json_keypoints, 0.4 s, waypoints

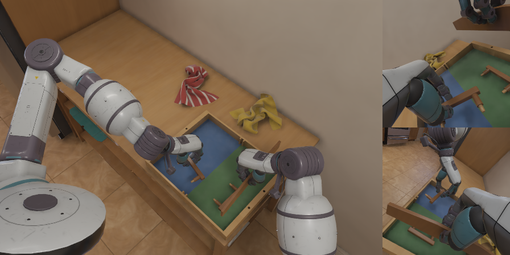R 675 -168 203, 0 1 -100, 0 100 1, 2, tips 22 44 153, 30 65 155, 6 68 154. L 630 46 117, 8 -1 -100, -98 16 -8, 10, tips 21 -41 153, 31 -70 155, 6 -72 154. Base. Camera 227 -364 1114, 41 42 -81, 70 -71 -1
{"right": {"points": [675.2, -169.1, 323.1, 675.3, -179.2, 203.0, 675.3, -157.0, 203.2], "thumb": [21.8, 43.8, 153.3], "index": [29.8, 65.0, 154.5], "middle": [6.2, 67.7, 154.2]}, "left": {"points": [620.5, 48.0, 236.4, 614.6, 48.9, 115.6, 644.5, 44.0, 117.9], "thumb": [20.9, -40.6, 152.8], "index": [30.5, -70.4, 155.0], "middle": [6.0, -72.4, 154.0]}, "base": [0.0, 0.0, 0.000]}

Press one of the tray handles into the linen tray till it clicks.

{"right": {"points": [675.9, -166.1, 322.7, 675.7, -174.9, 202.6, 675.7, -154.9, 202.8], "thumb": [28.8, 73.0, 142.2], "index": [28.4, 41.9, 142.9], "middle": [6.6, 58.8, 150.0]}, "left": {"points": [623.8, 95.3, 272.1, 632.2, 89.5, 152.1, 650.3, 81.7, 155.4], "thumb": [25.9, -63.6, 145.8], "index": [28.9, -53.8, 148.0], "middle": [6.6, -65.9, 151.2]}, "base": [-0.3, 0.2, 0.000]}
